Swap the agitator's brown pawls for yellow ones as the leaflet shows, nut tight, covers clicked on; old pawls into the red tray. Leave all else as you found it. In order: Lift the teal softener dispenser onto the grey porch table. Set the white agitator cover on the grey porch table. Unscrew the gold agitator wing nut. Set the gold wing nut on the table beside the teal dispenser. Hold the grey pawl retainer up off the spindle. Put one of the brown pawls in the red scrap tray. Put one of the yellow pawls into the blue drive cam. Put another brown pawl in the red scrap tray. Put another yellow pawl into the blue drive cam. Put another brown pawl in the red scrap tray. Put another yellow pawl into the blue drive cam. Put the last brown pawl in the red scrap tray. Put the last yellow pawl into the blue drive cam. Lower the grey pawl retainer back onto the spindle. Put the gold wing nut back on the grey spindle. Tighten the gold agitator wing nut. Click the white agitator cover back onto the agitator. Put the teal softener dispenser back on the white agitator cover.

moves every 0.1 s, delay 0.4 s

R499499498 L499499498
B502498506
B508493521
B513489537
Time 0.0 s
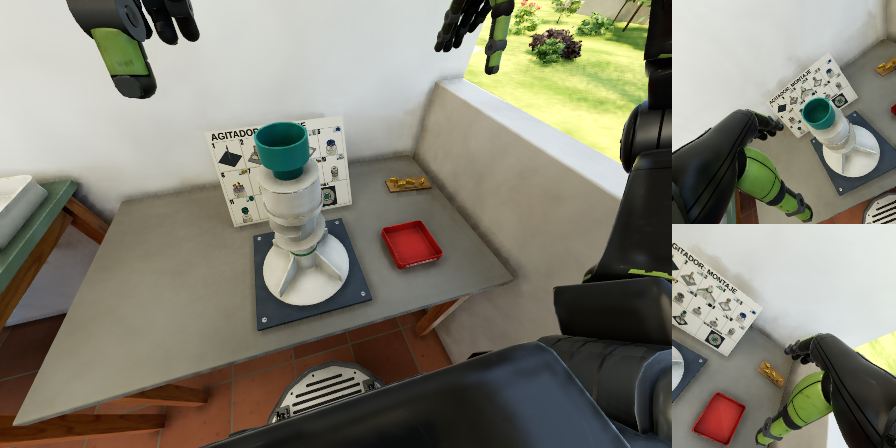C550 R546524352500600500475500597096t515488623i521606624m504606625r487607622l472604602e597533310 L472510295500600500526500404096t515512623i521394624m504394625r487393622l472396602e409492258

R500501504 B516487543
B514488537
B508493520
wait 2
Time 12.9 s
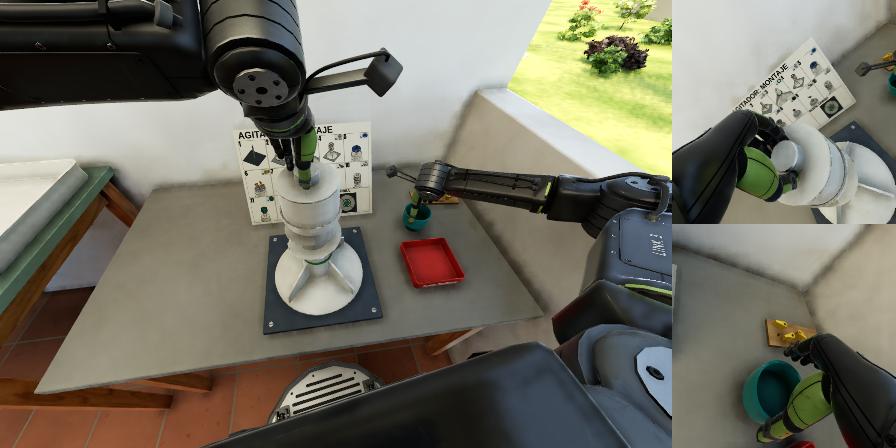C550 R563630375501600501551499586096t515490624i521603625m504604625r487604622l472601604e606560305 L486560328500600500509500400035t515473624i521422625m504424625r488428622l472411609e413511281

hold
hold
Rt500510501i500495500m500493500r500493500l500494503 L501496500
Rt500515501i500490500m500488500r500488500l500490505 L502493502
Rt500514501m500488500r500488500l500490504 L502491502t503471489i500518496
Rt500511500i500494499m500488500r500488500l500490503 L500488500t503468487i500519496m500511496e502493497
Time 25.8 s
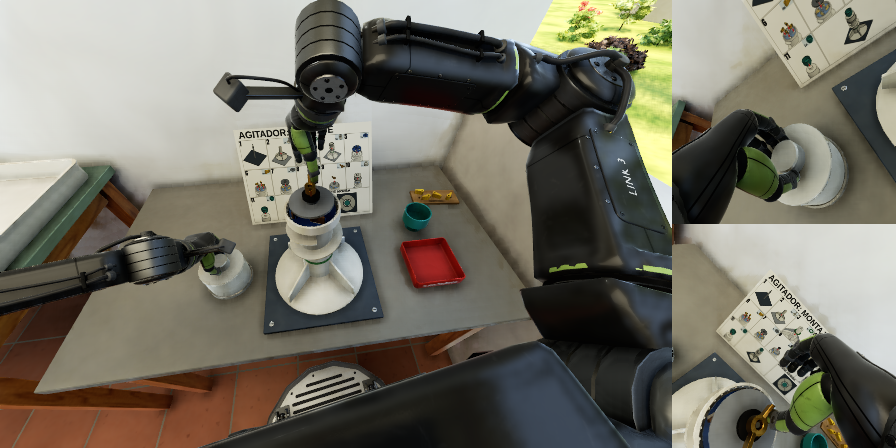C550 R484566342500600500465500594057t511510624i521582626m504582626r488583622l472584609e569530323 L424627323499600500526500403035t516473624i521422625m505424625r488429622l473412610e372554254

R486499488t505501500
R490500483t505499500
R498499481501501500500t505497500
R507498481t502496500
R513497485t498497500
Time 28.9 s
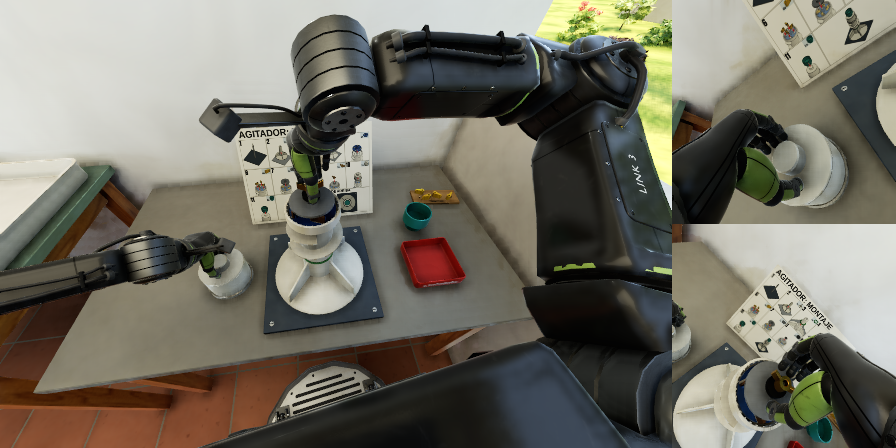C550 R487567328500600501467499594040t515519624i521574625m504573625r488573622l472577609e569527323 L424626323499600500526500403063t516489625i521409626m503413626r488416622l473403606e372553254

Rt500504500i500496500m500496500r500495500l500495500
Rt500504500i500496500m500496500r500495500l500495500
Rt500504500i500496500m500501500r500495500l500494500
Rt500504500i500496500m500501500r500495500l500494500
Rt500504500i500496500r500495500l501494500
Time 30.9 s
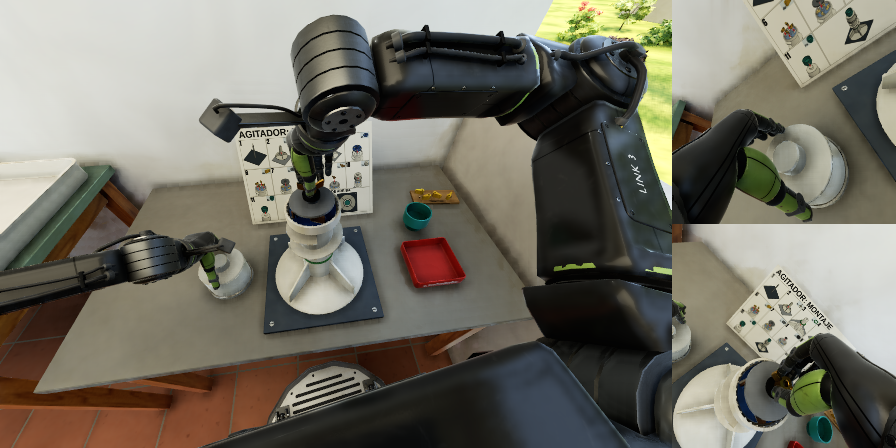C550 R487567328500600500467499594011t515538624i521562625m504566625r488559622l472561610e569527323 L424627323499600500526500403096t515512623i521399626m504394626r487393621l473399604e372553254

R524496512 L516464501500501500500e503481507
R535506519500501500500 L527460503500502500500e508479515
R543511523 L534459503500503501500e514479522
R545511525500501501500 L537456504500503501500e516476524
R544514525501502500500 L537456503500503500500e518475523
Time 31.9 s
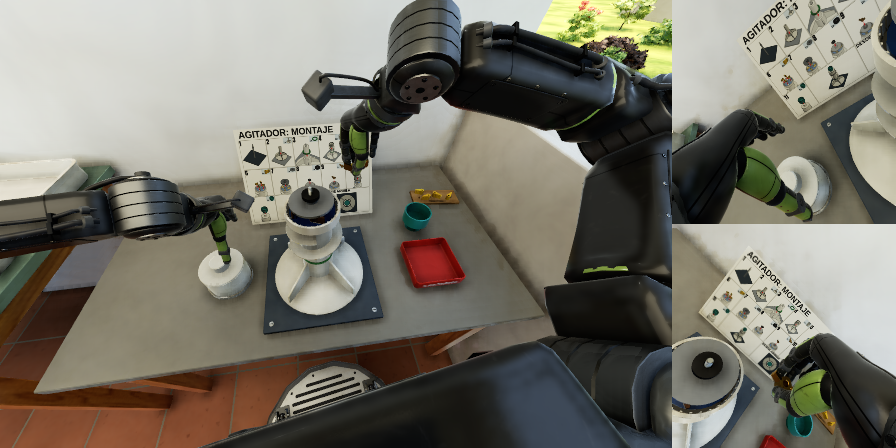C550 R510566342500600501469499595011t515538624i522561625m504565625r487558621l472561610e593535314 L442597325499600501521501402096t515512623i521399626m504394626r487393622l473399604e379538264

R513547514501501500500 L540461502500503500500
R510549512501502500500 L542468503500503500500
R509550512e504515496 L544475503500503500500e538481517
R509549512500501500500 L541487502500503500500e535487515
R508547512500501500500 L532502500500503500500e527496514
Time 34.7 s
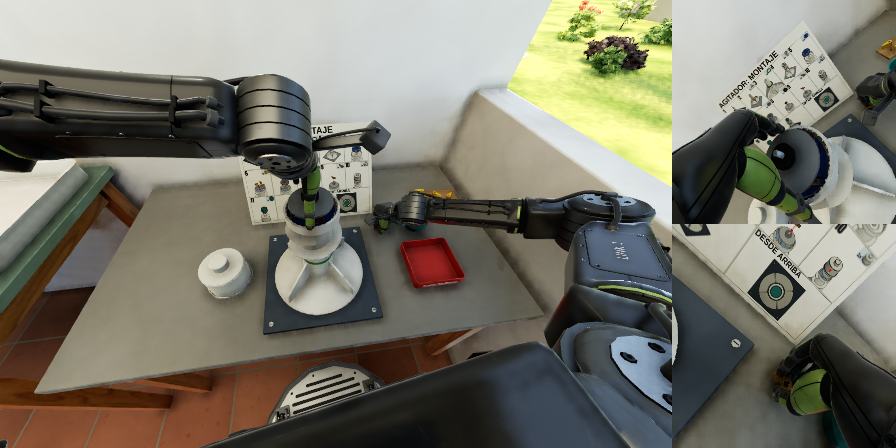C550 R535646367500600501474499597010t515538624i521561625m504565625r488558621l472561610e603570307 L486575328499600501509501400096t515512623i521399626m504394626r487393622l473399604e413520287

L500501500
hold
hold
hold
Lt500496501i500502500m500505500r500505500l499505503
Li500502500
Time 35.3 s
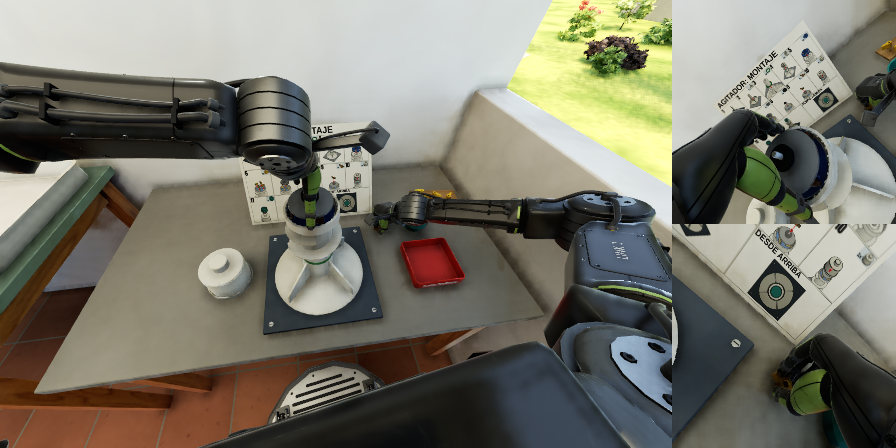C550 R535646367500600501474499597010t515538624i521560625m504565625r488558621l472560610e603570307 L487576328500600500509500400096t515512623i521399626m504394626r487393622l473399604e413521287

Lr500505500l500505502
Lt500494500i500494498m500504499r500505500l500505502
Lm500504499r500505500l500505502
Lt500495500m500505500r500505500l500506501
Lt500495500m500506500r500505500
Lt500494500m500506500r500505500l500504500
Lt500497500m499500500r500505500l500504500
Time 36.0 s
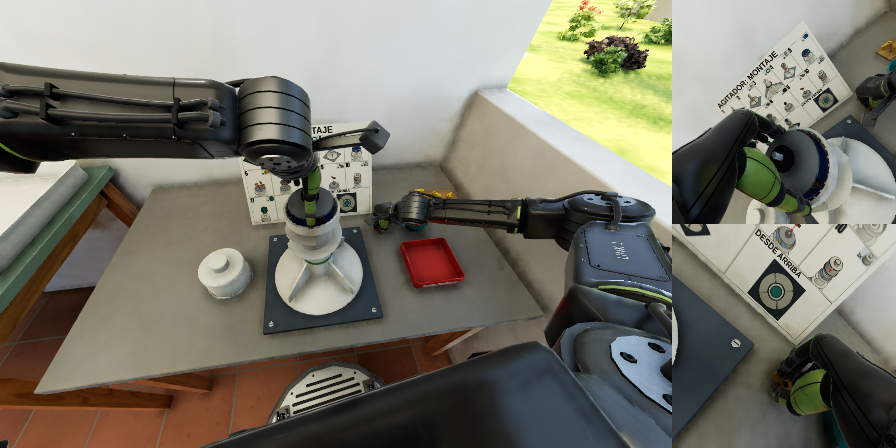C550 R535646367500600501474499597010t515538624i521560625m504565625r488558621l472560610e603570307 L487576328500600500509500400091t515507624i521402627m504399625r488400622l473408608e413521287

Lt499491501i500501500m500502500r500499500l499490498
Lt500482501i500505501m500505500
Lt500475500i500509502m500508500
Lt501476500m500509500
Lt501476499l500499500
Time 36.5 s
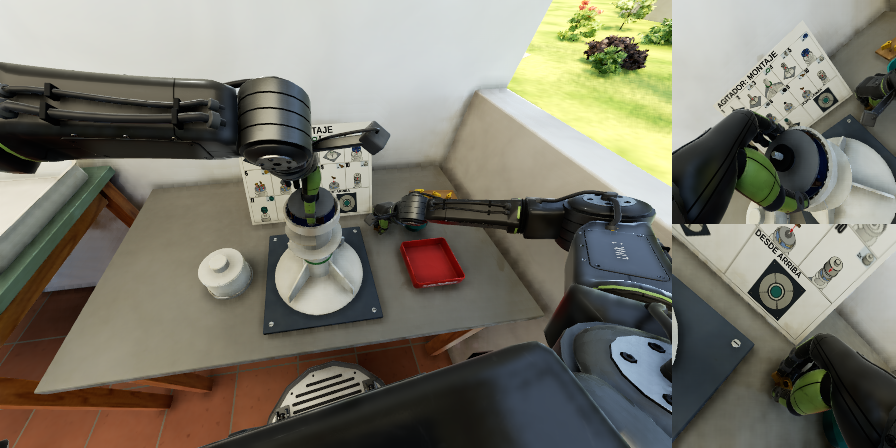C550 R535646367500600501474499597010t515538624i521560625m504565625r488558621l472560610e603570307 L487576328500600500509500400084t516501624i521400626m504404625r488408621l473416609e413521287

Lm501509500r500501500
hold
hold
Rt500506498i500497499m500497499r500499500 L499493498
Rt500501500i500499500m500499500r500499500 L499485498
Rt500498500i500502500m500502500r500502500l500502500 L499477499
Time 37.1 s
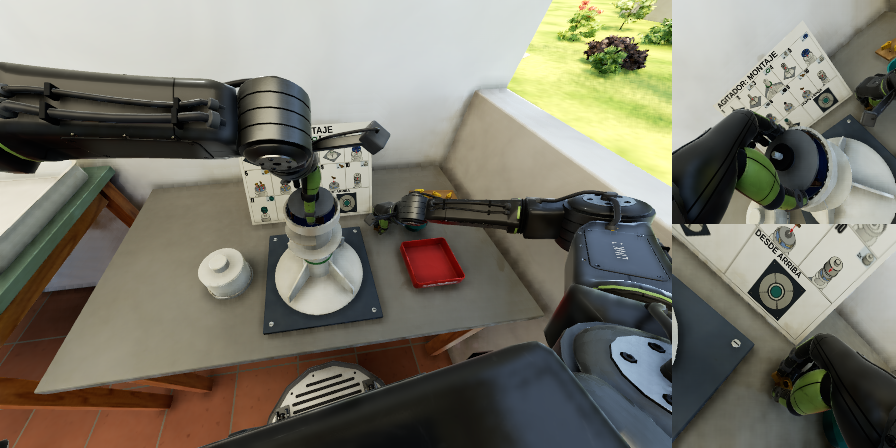C550 R535646367500600501474499597010t515538624i521560625m504565625r488558621l472560610e603570307 L487576328500600500509500400080t515498625i521402626m504404625r488406621l472405607e413521287

R500498499t500496500i500504500m500504500r500505500l500505500e500496502 L497474498e500487492
R500489499t500485500i500511500m500510500r500514500l499514500 L490473497
R500477498500501500500t500477500i500519500m500517500r500518500l500515500 L479476495
R499465495500503500500t500483500i500513500m500511500l500512500 L464484493
R498457491500505500500t500492500i500506500m500502500r500507500l501508499 L452493491
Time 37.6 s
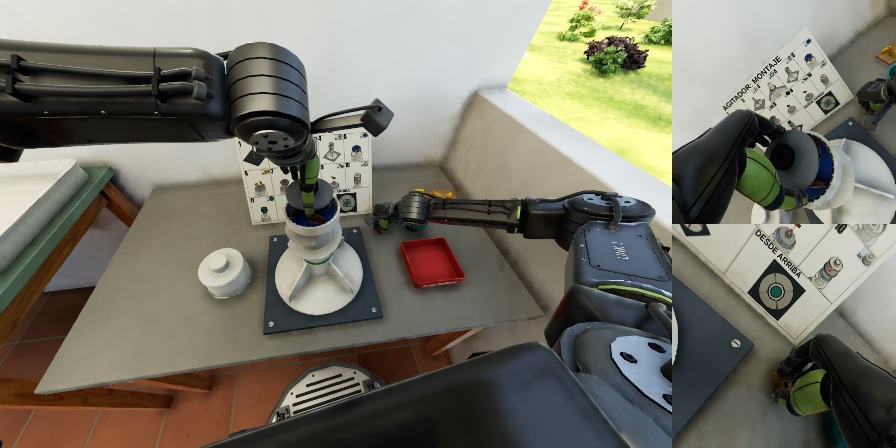C550 R535646367500600501474499597013t515536624i521562625m504567625r488559621l472561610e603569307 L486569328500600500509500400080t515498624i521402626m504404625r488406621l472405607e413518286

R497453487500507500500 L447496489
R496452485500508500500 L448496488e460510468
R497451485500508500500 L448496488e463511465
R497450486500508500500 L448497489e465514463
R496449486499509500500 L448498490
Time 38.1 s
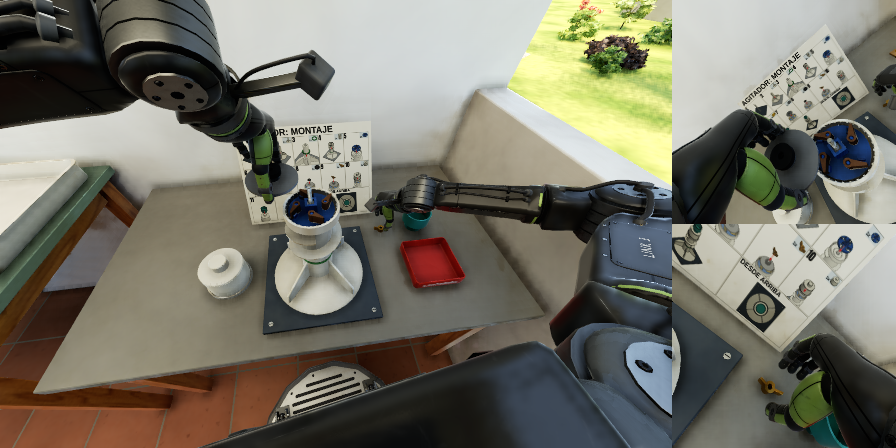C550 R535630364500600501480499598048t515516624i521578625m504579625r488577621l472579609e606563306 L469560325500600501509501400080t516498625i521402626m504404625r488406621l472405607e400516276

R495449486499509500500 L448498491i498509501m501510500
R493450483500509499500e491478508 L448498491
R490452480500509499500r500501500 L450497491
R483455478499510500500 L453496491
R477460476499510500500 L458496492
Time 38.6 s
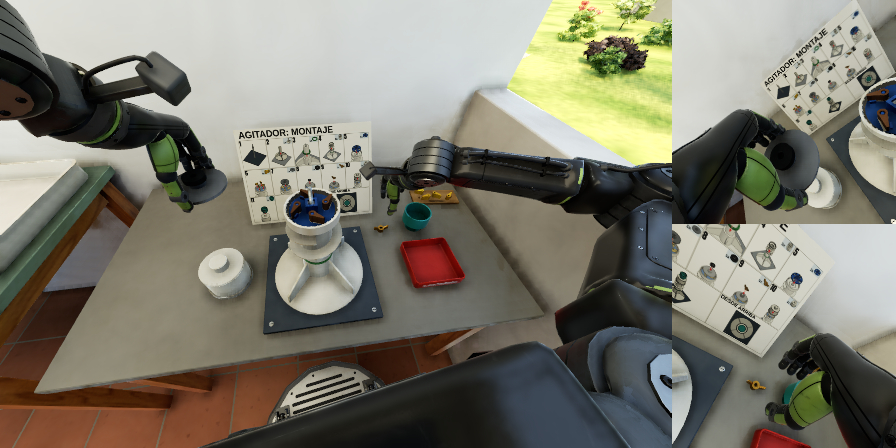C550 R533603357499600501496499600046t515516625i521578625m504578625r488577621l473580609e607555305 L440559320500600501509501400080t516498625i521402626m504404625r488406621l472405607e379525256

R471466475500510500500e464471522 L468496495e493508478
R466471474500511500500e458459519 L478496497e497502486
R462477472499511500500e452451514 L489497498
R460482471499510500500e449449507
R460483471500510499500e447448499
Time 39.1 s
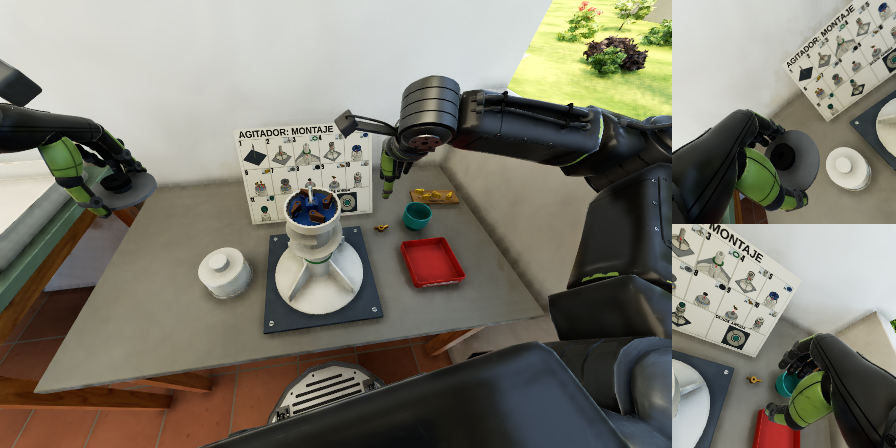C550 R525579345499600501515499599046t515516625i521578625m504578625r488578621l473580609e599544312 L415558316500600501509501400080t516498624i520402627m504404625r488406621l472405607e369535238

R461482471500510500500e447449490
R465483474499509500500e453454483
R470485478499508500500e459462480
R478489483500506501500e469472481
R485493488500504501500e479480484 L502498500
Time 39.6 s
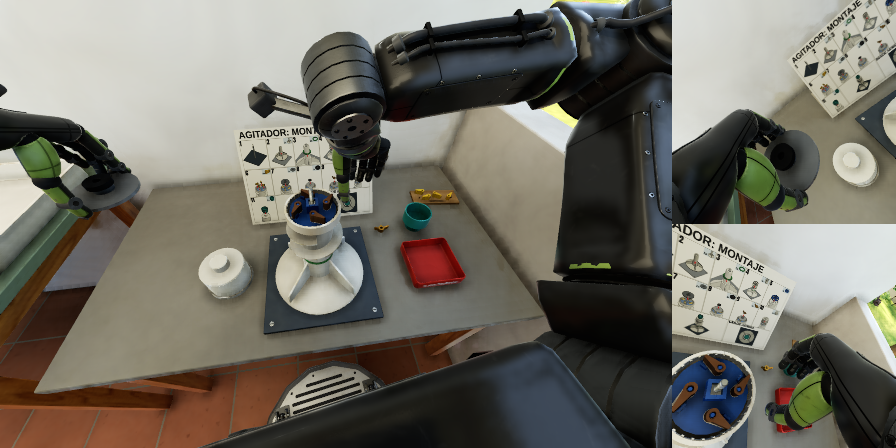C550 R503568330501600501534499594046t515516625i521578625m504578625r488578621l473580609e573518318 L410558315500600500509500400080t516498624i520402627m504404625r488406621l472405607e368536233

R494496494e489489491
R499498498
R501499499500500500500
hold
hold
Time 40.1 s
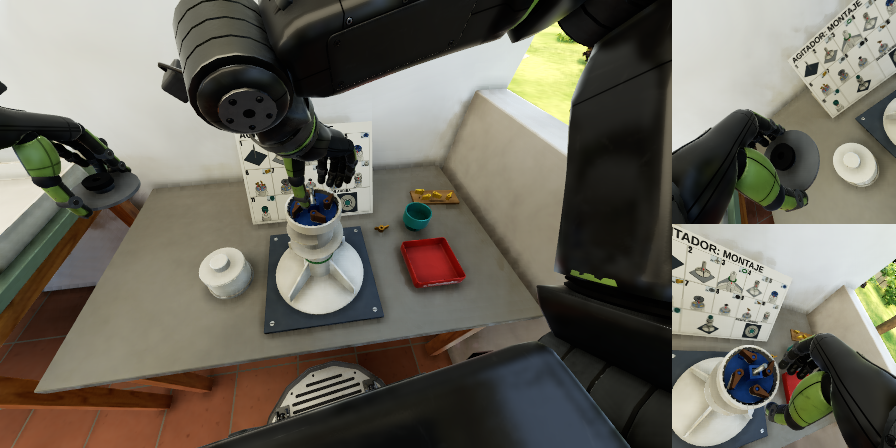C550 R490562321500600501546499589046t515516625i521578625m504578625r488578621l473580609e553499308 L411557315500600500509500400080t516498624i520402626m504404625r488406621l472405607e369535234

hold
L502498499
L503498499
hold
hold
hold
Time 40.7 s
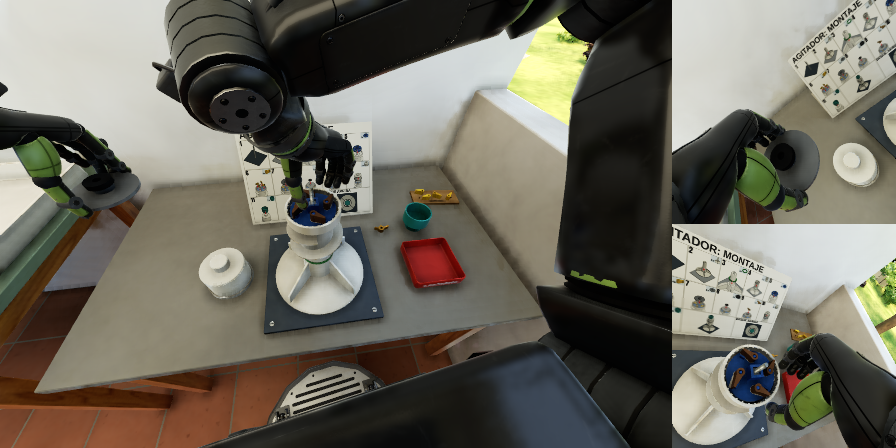C550 R490562320500600501546499589046t515516625i521578625m504578625r488578621l473580609e552498307 L411558315500600500509500400080t516498624i520402626m504404625r488406621l472405607e369536234

Rt500499500i500501501m500499500
Rt500493501i499508502m500491497r500494499l500498500
Rt500483501i497517501m501474480r501475487l502484498
Rt500476499i495520499m502468460r502464467l505466484 Lt499476499i499507501
Rt500479497i495519496m502479460r502470453l506462463
Ri497512497m501492471r501488461l504477457
Rr501498478l501493468
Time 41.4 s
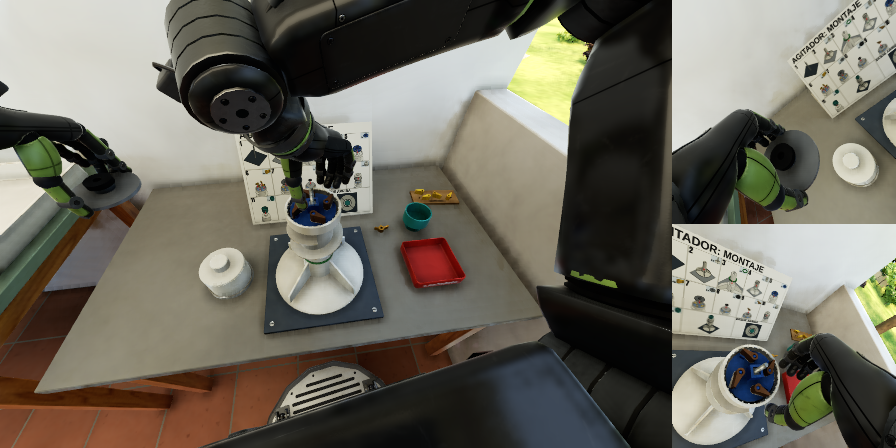C550 R490562320500600501546499589050t515512625i520583627m504572623r488575620l473579609e552498307 L411557315500600500509500400080t516498624i520402626m504404625r488406621l472405607e369535234

Rm500499494l500500486
Rr500500498
Rr500500498l501500498 Lt502477499
Rr500500499
hold
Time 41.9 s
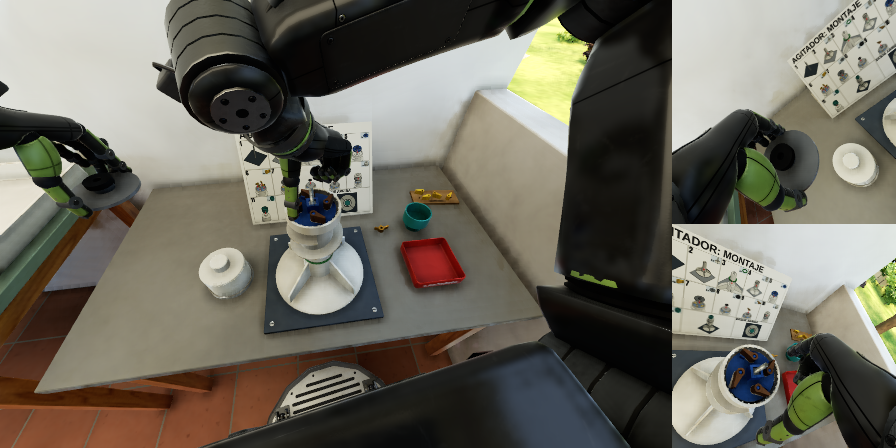C550 R490562320501600501546499589071t515488623i515606624m506544576r490540568l478539562e552498307 L411557315500600500509500400080t514498624i520402626m504404625r488406621l472405607e369535234

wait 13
Rt501513502i500494502
Rt500518502i500488502
R502499500t500516501i500488501
Rt500512500i500489500
Rt500513500i500490500
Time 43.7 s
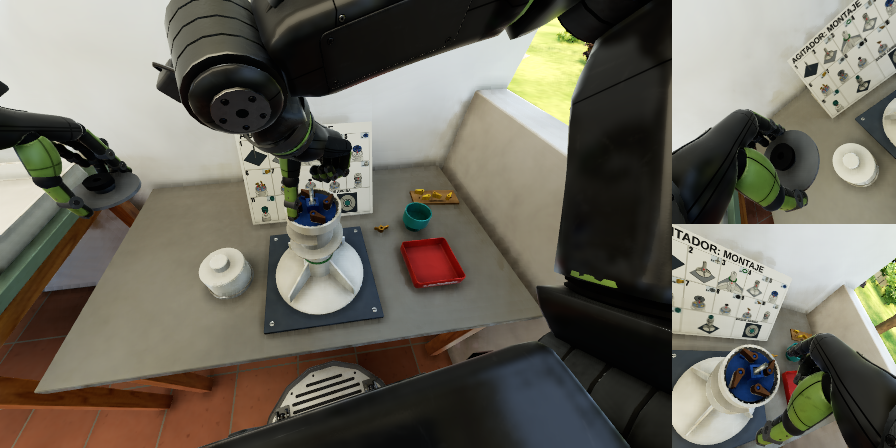C550 R490562320500600501546499589071t515488623i515606624m506544575r490540566l479539559e552498307 L411557315500600500509500400080t515498624i520402626m504404625r488406621l472405607e369535234

Rt500516500i500488500
Rt500514500i500489500
Rt500510500i500489500
Rt500507500i500488500
Rt500501500i500488500
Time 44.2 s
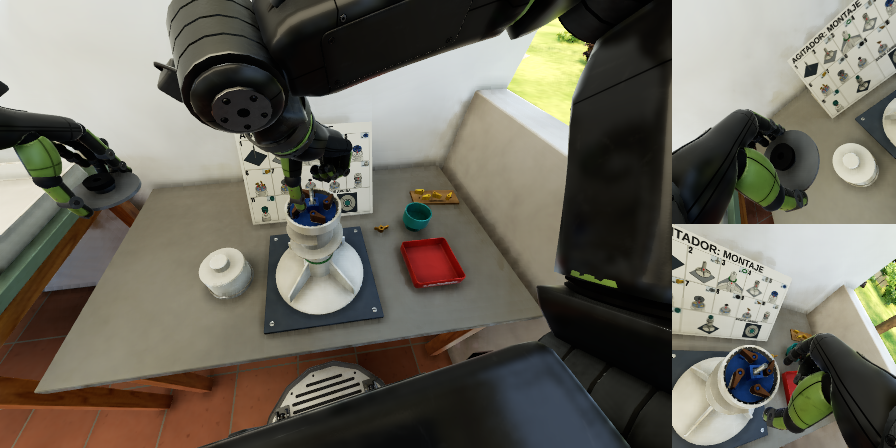C550 R490562321500600501546499589038t515513625i515587626m506544575r490540566l479539559e552498307 L411557315500600500509500400080t515498624i520402626m504404625r488406621l472405607e369535234

Rt500503500i500494500
Rt500501499i500498499
Rt500507498i500494498m500500498r500500499l500500499
Rt500500499i500498500m500500499r499500500l499500500
Rt500504499i500494499m500500499r500500499l500500499
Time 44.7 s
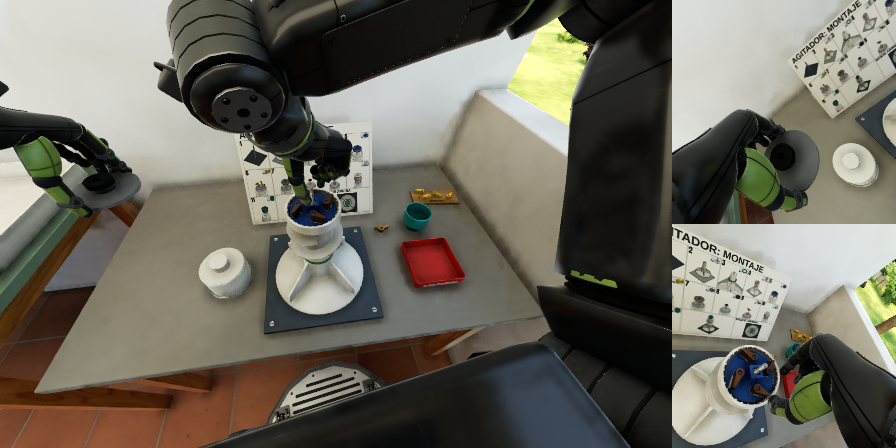C550 R490562321500600501546499589016t515525625i515569626m506543575r490540566l479539559e552498307 L411557315500600500509500400080t515498624i520402626m504404625r488406621l472405607e369535234

Rt501508498i501492498m500500497r500500497l500500498
R501500499t501512497i501488496l501501497
R502505499500501500500m500500497r500500497
R502511500t499491503i498509503m500500502r500500502l500500502
R503516500500501501500i498512504r500500502
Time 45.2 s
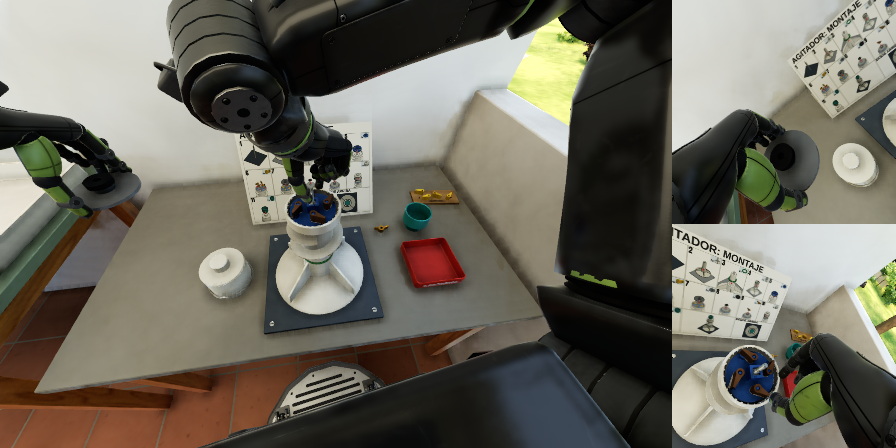C550 R490562321500600501546499589009t515530623i516563625m506543573r490540565l478539559e552498307 L411557315500600500509500400080t515498624i520402626m504404625r488406621l472405607e369535234

R503518500500501501500
R502519500t500496501m500500502r500500502
R501519499
R500517499
R501513499
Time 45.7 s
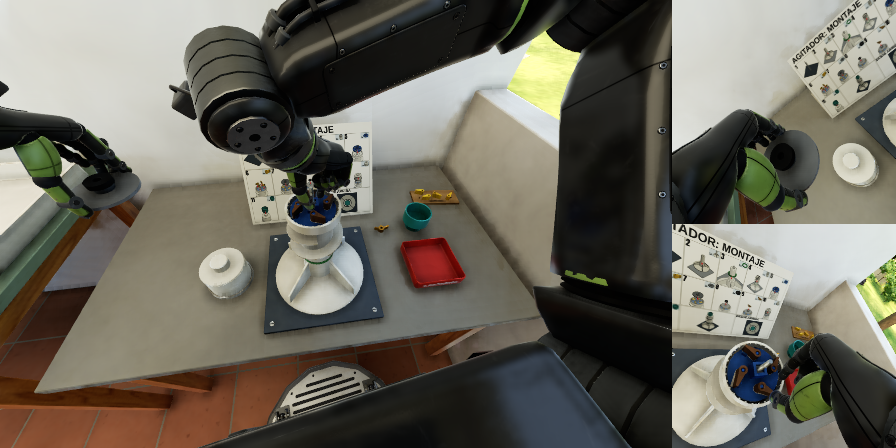C550 R490568321500600501547499588010t515529624i515565625m506544573r490540565l478539559e552500309 L411557315500600500509500400080t515498624i520402626m504404625r488406621l472405607e369535234

R502506499
hold
hold
Rt500507500i501494500
hold
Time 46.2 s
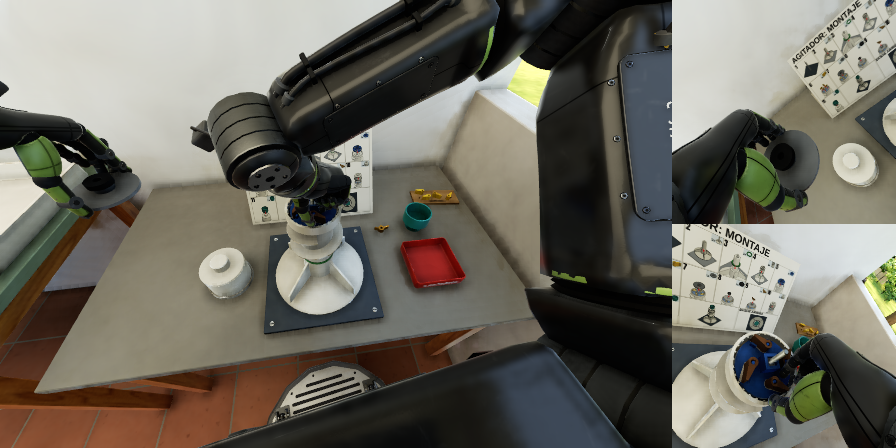C550 R490577321500600501547499588013t515527625i515566626m506543574r490540566l478539559e549504312 L411557315500600500509500400080t515498624i520402626m504404625r488406621l472405607e369535234

Rt500507500i500494500
Rt500506500i500494500
Rt500505500i500494500
Rt500505500i501494500
Rt500503499i501497499
Rt500504498i501496498m500500498r500501498l501500499
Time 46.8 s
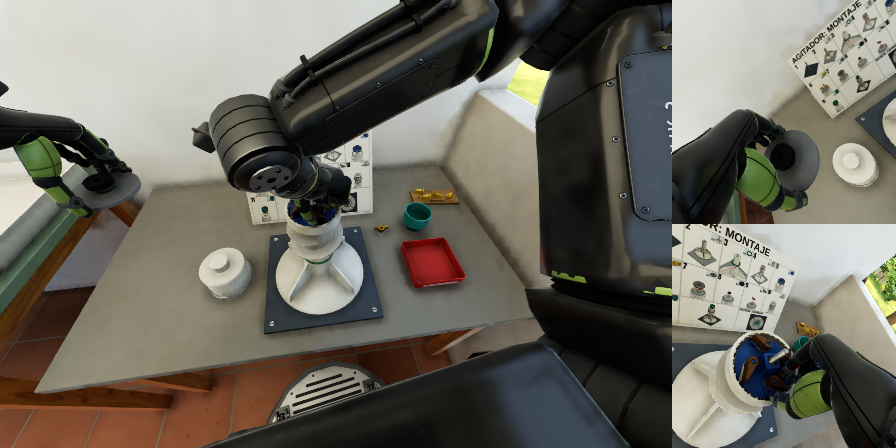C550 R490577321500600501547499588004t515533625i516561626m506543574r490540566l478539559e549504312 L411557315500600500509500400080t515498624i520402626m504404625r488406621l472405607e369535234

Rm500500497l501500498
Rr500500497
R501497499m500500498r500500498
R502490500
R504482501
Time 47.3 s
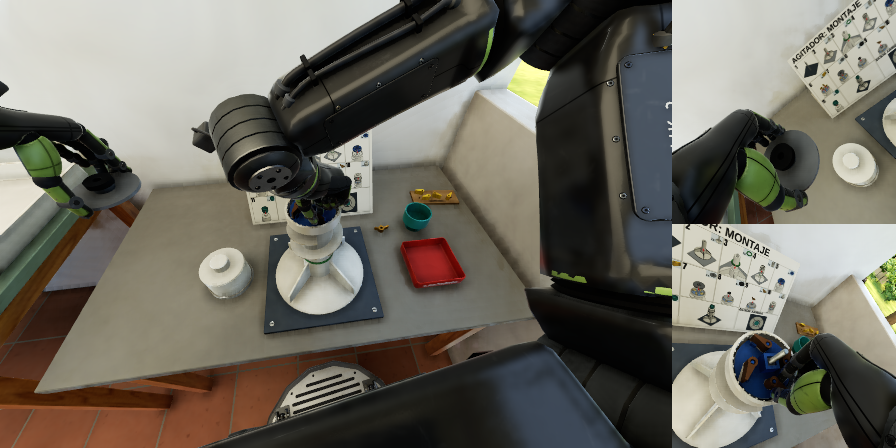C550 R490577321500600501547499588000t515536625i516557626m506543574r490540566l479539559e549504312 L411557315500600500509500400080t515498624i520402626m504404625r488406621l472405607e369535234

R511479503500502500500
R519480505500503500500 Li498506501m502510500
R533482509500505500500e532495492
R544486513500507500500
R548500515500509500500
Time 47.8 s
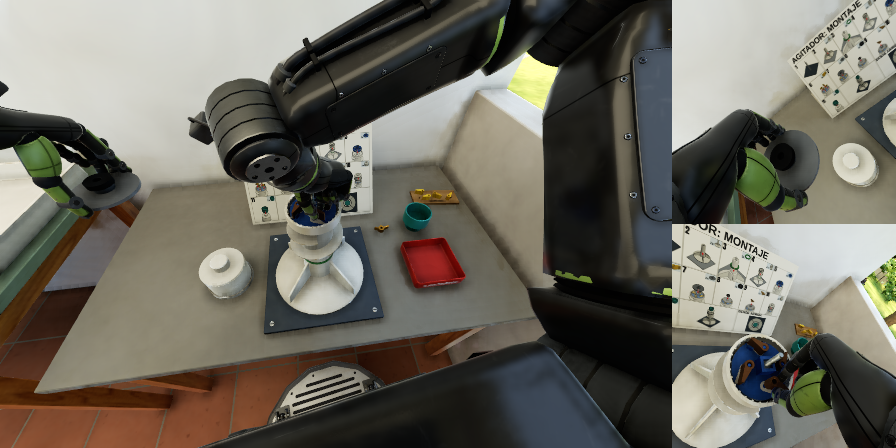C550 R491573321500600501547499588000t515536624i516557626m506544571r490540563l479539557e551503311 L411557315500600500509500400080t515498624i520402626m504404625r488406621l472405607e369535234

R548514516500509500500
R545526515500509499500
R542534514500509499500t501503499l500501499
R538538512501508500500e526521503
R535540509501507500500e523521502
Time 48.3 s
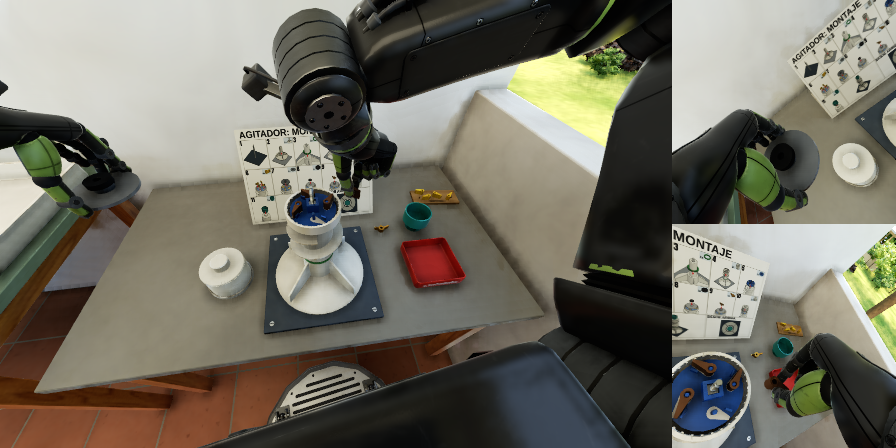C550 R509567327500600501557500582000t515536624i516557626m506544571r490540563l479539557e569502308 L411557315500600501509501400080t515498624i520402626m504404625r488406621l472405607e369535234

R533541509500507500500e519524503
R532542509500508500500
R532542509501508500500
R533542510501507500500e520533501
R533542510500507500500e523543499
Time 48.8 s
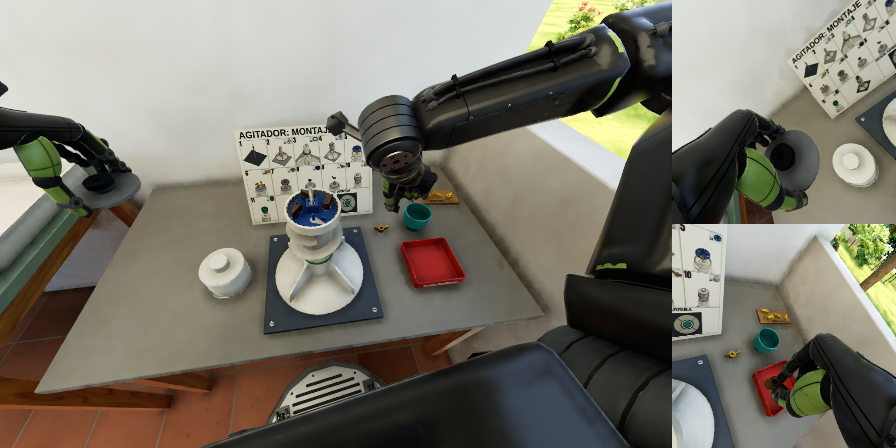C550 R531586335500600501569500572000t515536624i516557626m506544571r490540563l479540556e586515310 L411557315500600500509500400080t515498624i520402626m504404625r488406621l472405607e368535234

R533542510500507500500e522543496
R533541510501507499500e521538493
R533541510501507500500e517537491
R530540509501507500500e514533491
R525537507501506500500e510528493
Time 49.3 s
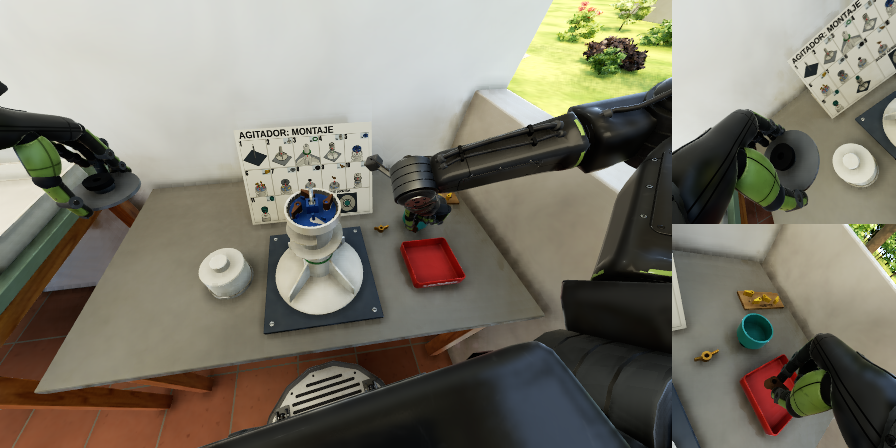C550 R549610341500600500579500562000t515536624i516557626m506544571r490540563l479540556e598533311 L411557315500600501509500400080t515498624i520402626m504404625r488406621l472405607e368535234

R516530505500504500500
R508525502500502500500
R502520501
R500515500
R500507500 L500499499
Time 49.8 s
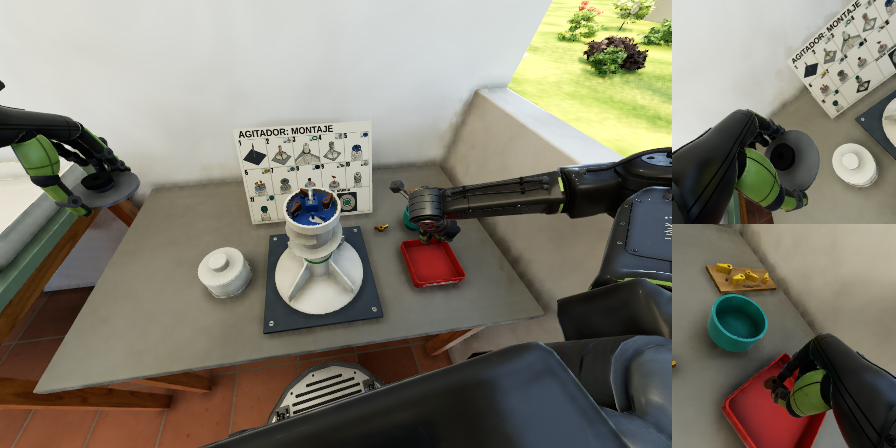C550 R565632346501600500586499551000t515536624i516557625m506544571r490540563l479540556e606551306 L411557315500600500509500400080t515498624i520402626m504404625r488406621l472405607e368535234

R500501499
hold
R500499499
hold
hold
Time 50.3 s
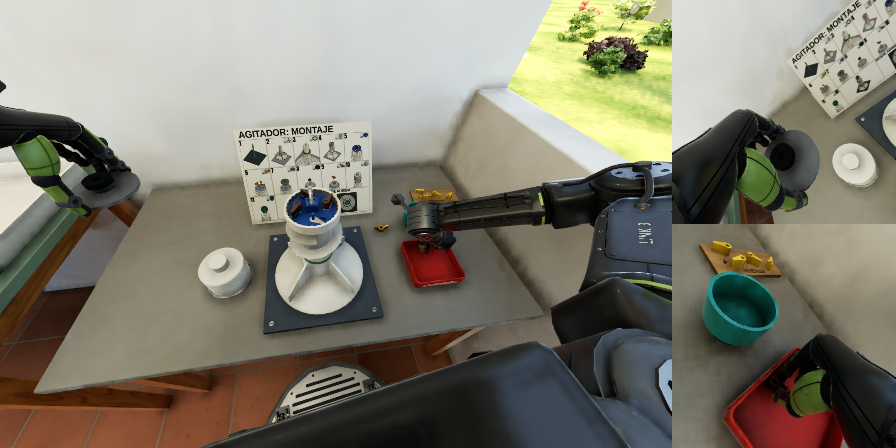C550 R568643347501600500587499549000t515536624i516557625m506544571r490540563l479540556e605556308 L411557315500600500509500400080t515498624i520402626m504404625r488406621l472405607e368535234

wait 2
Rt501502500i500498500
Rt500501500i500499500
R499499500t500499500i500501500
Rt500497500i500503500
Rt500494500i499506500
Rt500494500i499506500m500500502r500500502l500500501
Rt500496500l500500502 Li499505501m500510500
Rm500500502
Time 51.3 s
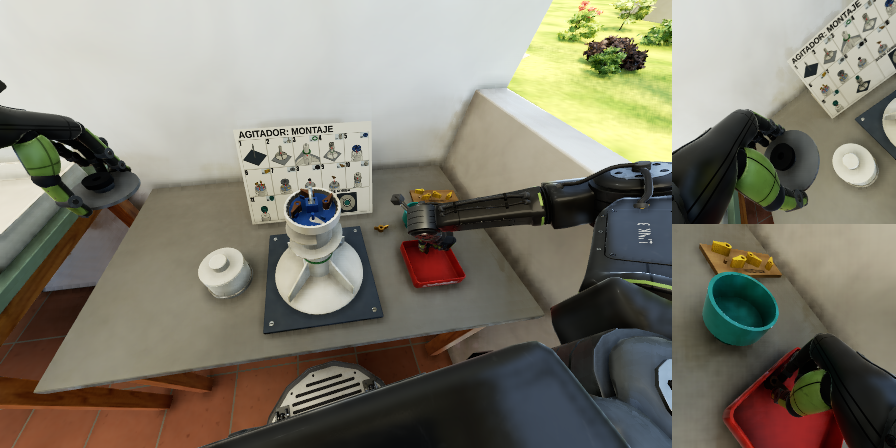C550 R567643347501600500587499549000t515536625i516558626m506544571r490540563l479540556e605556308 L411557315500600500509500400080t515498624i520402626m504404625r488406621l472405607e368535234

Rm500500502r500500502
Rl500499501
hold
hold
R500497499l500500501
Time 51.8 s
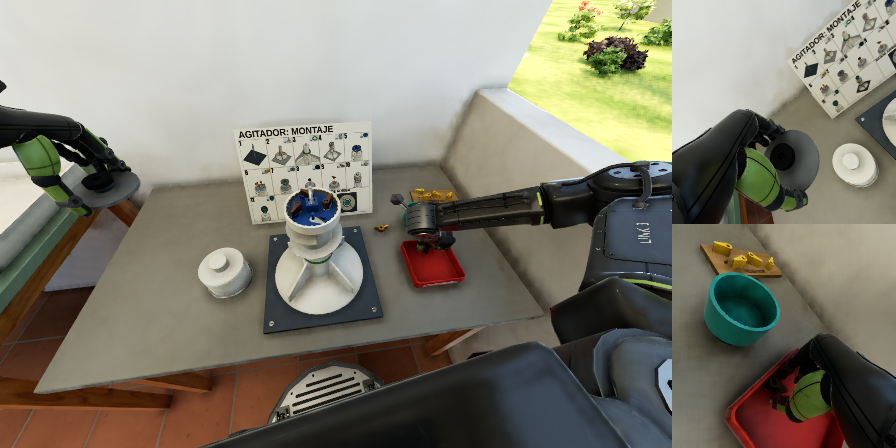C550 R567643347501600500587499549009t515529624i515564626m506544573r490540565l479540558e605556308 L411557315500600500509500400080t515498624i520402626m504404625r488406621l472405607e368535234

R500488499
R502479502
R510476512500496500500
R519478523500491500500
R526487533500488500500
R530495539501486500500
R530498541501485500500
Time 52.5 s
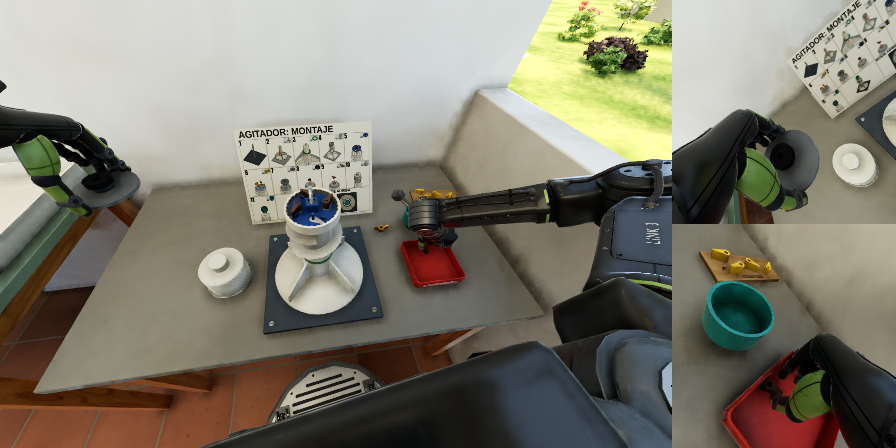C550 R568638348501600500587499549010t515529624i515564626m507544574r490540566l478539560e606554307 L411557315500600500509500400080t515498624i520402626m504404625r488406621l472405607e368535234

R529498542500485500500
R525497544500484500500
R520497547501484500500e492498509
R514498550501484500500e485499517
R508498551501485500500e479501522
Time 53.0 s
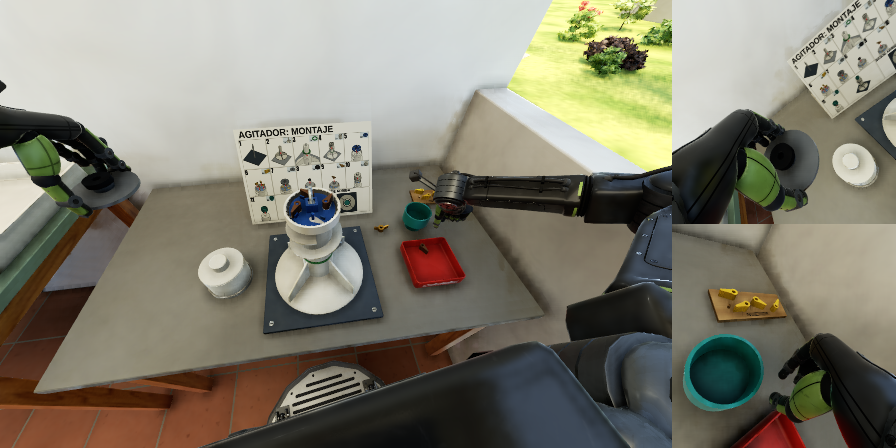C550 R581633366500600500573500568010t515529624i515564626m507544574r490540566l478539560e612552300 L411557315500600500509500400080t515498624i520402626m504404625r488406621l472405607e368535234

R503498547501486500500e475504524
R500499541502488500500
R499504527502492500500 Lt500477499i500506501m502510500
R498508514501496500500
R498506505
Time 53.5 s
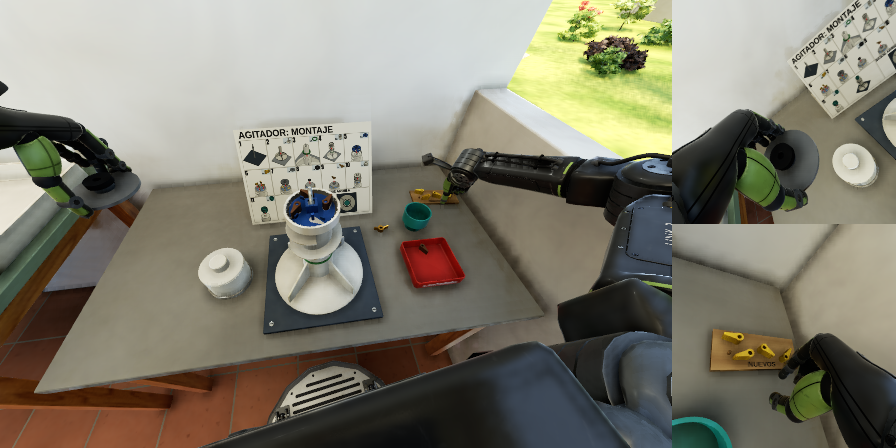C550 R591632393500600499550500586010t515529624i515564626m507544574r490540566l478539560e606553307 L411557315500600500509500400080t515498624i520402626m504404625r488406621l472405607e368535234

hold
hold
hold
R501500500500503500500
R502502500500507500500
